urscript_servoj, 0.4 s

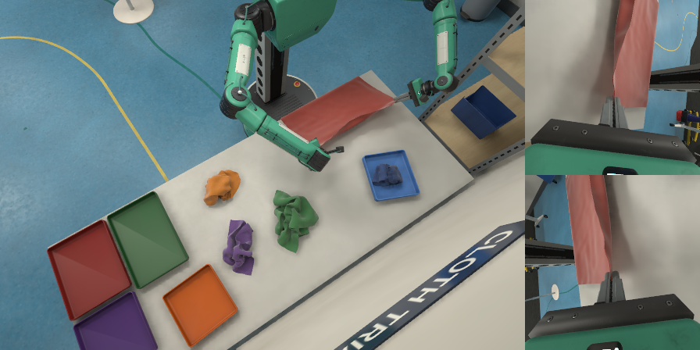R joints 95 40 -114 74 138 -84 -60, 608 -238 881, -45 44 -77, 86 0 -51, 2. L joints 96 39 -116 74 139 -83 -61, 608 231 882, -46 -44 -77, -86 1 51, 2. Torso joints 585. Base. Camera 960 -721 2015, -31 17 -94, 53 85 -1
servoj([1.6512, 0.7020, -1.9891, 1.2853, 2.4016, -1.4670, -1.0475]) # right
rq_move(251) # right
servoj([1.6709, 0.6819, -2.0246, 1.2844, 2.4313, -1.4554, -1.0605]) # left
rq_move(251) # left
set_torso([0.585])
set_base([0.000, 0.000, 0.0000])

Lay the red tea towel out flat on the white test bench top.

servoj([1.5609, 0.5766, -1.9812, 1.0293, 2.4167, -1.5286, -1.1524]) # right
rq_move(255) # right
servoj([1.5700, 0.5566, -1.9998, 1.0267, 2.4335, -1.5284, -1.1522]) # left
rq_move(255) # left
set_torso([0.586])
